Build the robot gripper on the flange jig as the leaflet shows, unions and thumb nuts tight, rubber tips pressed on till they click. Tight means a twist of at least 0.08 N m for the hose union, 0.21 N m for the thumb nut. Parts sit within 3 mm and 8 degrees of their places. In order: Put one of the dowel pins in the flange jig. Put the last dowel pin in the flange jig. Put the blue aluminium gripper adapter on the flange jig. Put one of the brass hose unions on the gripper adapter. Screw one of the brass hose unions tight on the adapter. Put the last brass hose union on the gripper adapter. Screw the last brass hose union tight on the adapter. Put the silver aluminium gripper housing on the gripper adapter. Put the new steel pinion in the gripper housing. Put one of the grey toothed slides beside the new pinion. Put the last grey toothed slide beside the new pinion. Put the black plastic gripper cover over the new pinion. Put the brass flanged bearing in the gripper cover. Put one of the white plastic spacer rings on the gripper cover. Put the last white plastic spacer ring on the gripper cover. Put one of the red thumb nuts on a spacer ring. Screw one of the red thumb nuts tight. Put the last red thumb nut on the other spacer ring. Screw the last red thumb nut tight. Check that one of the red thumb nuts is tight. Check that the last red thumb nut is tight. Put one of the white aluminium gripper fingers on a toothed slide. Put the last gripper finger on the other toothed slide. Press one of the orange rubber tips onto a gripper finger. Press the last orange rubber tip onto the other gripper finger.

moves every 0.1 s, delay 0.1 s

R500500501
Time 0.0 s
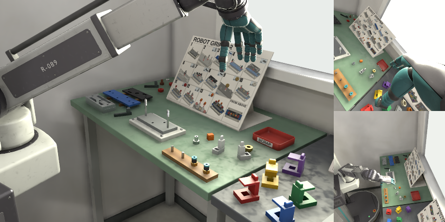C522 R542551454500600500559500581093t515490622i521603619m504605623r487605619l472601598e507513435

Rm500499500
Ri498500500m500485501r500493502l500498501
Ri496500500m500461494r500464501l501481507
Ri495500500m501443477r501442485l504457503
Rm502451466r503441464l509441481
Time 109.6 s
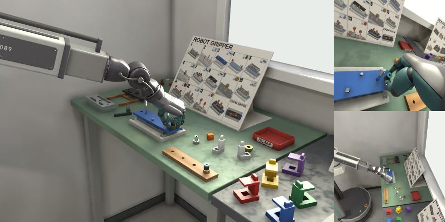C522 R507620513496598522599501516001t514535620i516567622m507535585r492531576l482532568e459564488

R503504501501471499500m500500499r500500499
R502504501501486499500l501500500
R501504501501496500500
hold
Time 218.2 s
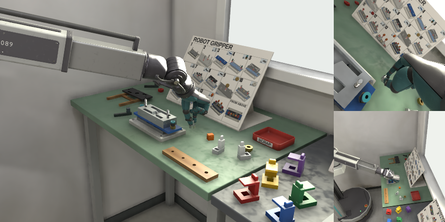C522 R524619519500600500569500573000t515540622i516561622m507532572r492528564l483531557e484563490

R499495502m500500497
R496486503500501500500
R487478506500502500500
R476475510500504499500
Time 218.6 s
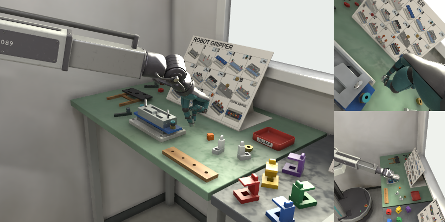C522 R521614520500600501570500572000t515540622i516561622m507532570r492528564l483531557e481558491

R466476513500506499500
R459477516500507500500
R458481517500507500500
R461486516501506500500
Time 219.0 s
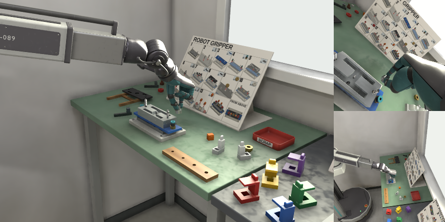C522 R507605525501600501576499566000t515540622i516561622m507532570r492528564l483531557e462550497

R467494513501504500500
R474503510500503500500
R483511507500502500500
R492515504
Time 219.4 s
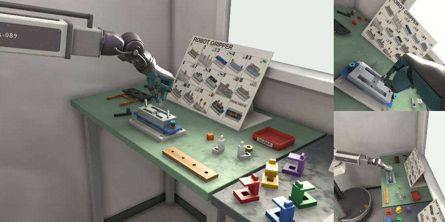C522 R494603530502600501580498561000t515540622i516561622m507532570r492528564l483531557e450550501

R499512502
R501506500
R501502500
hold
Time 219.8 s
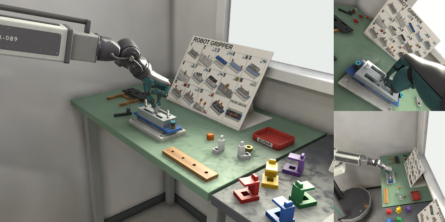C522 R493608531502600502580498560000t515540622i516561622m507532570r492528564l483531557e450553501

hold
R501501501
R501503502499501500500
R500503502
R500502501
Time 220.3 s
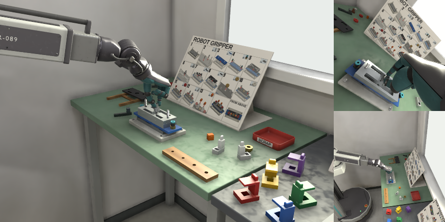C522 R493608531502600501580498560000t515540622i516561622m507532570r492528564l483531557e450553502

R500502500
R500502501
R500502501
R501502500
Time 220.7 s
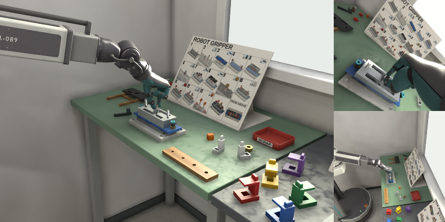C522 R493609531502600501580498560000t515540622i516561622m507532570r492528564l483531557e450554502

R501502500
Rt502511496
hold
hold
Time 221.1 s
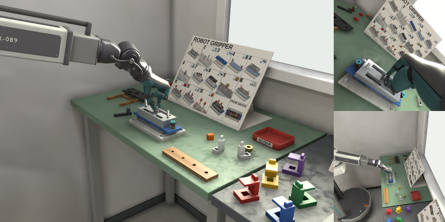C522 R493610531502600501580498560000t515540622i516561622m507532570r492528564l483531557e450554502

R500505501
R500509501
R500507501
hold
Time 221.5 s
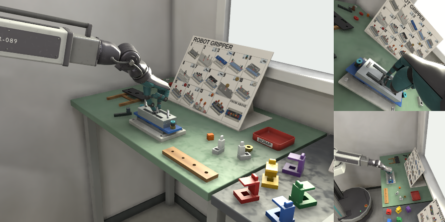C522 R493612531502600501580498560000t516540622i516561622m507532570r492528564l483531557e450556502

hold
Rt502508497i501491498
Rt500503499i500497499r500500499l500499500
Rt500499500i500501500r500500501l500500501
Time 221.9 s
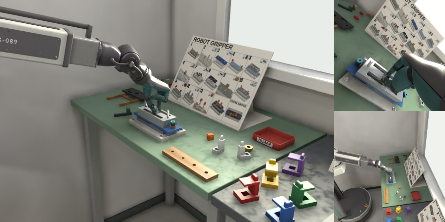C522 R493612531502600501580498560000t516540622i516562622m507532570r492528564l483531557e450556502

Rr499500500l500501500
Rt500499500r500500499l500501500
Rt500499500i500501500r500500499
Rt500497500i500503500
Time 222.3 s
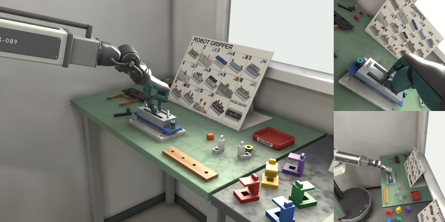C522 R493612531502600501580498560000t515538622i516563622m507532570r492528564l483532556e450556502

hold
Rt500496500i500503501m500500504r500500503l500500502
Rt500493500i499503501m500501506r500499505l500500506
Rm500502512r499502508l500500510
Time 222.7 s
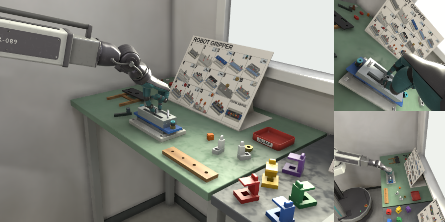C522 R493612531502600501580498560001t515534622i516567623m507532572r492528566l483532558e450556502

R501494500m500503508r499501506l500500506
R501487500m500501504l500500506
R500483500i500499500m499502506r500501503l500500505
R499483501i500498500r500501503
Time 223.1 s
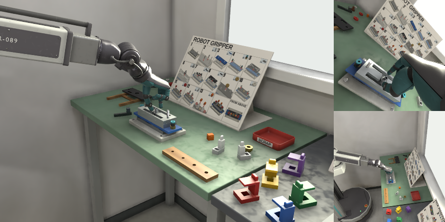C522 R493609531502600501580498560007t515529622i515568623m507534581r492529574l482531566e450552502

R500489501r500501502
R500497501m500501502r500501502l500501502
Rl500501502
hold
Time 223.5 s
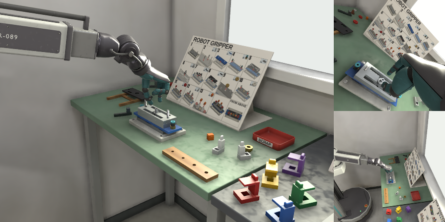C522 R492605531502600501580498560008t515529622i515567623m506536587r492531578l482532570e449550502

R500499501t500498500i500501500
R496493506500501500500
R490487512500503500500
R481488523500506500500
R473493532500508501500
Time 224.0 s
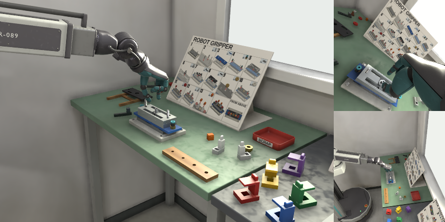C522 R489601535502600501582498557010t515527622i515567623m506536587r492531579l482532570e444547506

R468497540500510501500
R465501543500512501500
R467505541500511501500
R471508536500510501500
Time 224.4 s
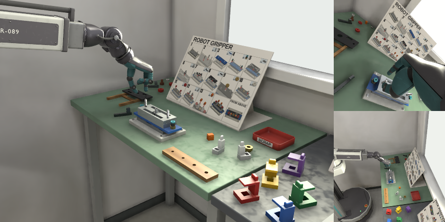C522 R475600552501600500590499543010t515527622i515567623m506536587r492531579l482532570e431547523

R477515529500508501500
R482521522500506501500
R490524513500504501500
R495522506
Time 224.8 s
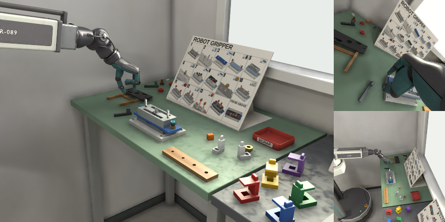C522 R466609563500600500595500533010t515527622i515567623m506536587r492531579l482532570e424553533

R499514502501501500500
R500505500
hold
hold
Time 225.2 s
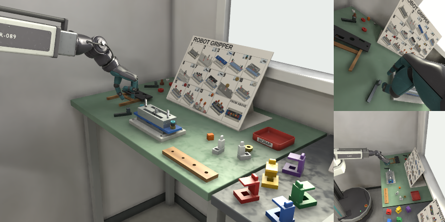C522 R465612564500600501595500532010t515527622i515567623m506536587r492531579l482532570e423556534

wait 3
R501500500
hold
hold
R501511500499500501500
R500522499
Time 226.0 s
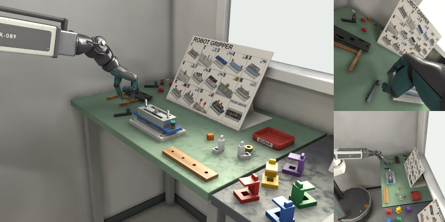C522 R465614564500600500595500532010t515527622i515567623m506536587r492531579l482532570e424557534

R500525499
R500523499
R501518500
R500512500
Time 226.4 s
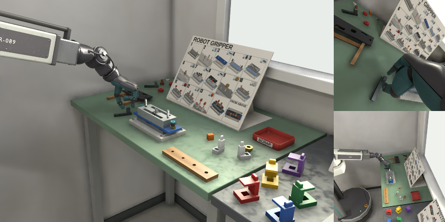C522 R465624563499600500595501532010t515527622i515567623m506536587r492531579l482532570e424565534

R500506500
hold
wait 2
Rt500504500i500496500
Rt500506500i500494499
